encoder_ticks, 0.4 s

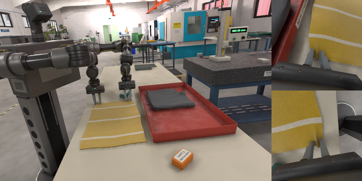R joints 94 -24 -100 104 -78 1 97, 294 120 16, 0 0 -100, -86 -51 0, 21. L joints 92 58 -113 126 -36 -13 -91, 469 222 19, 29 -50 -82, -86 -51 0, 21. Torso joints 647. Base. Camera 960 -633 444, -42 84 -35, 90 43 -7
3118,1779,909,3227,1162,2056,3147,21,3096,2707,759,3478,1643,1900,1009,21,647,0,0,2048

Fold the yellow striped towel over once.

3115,1781,906,3212,1165,2060,3131,14,3093,2705,758,3485,1643,1891,1013,13,646,0,0,2048
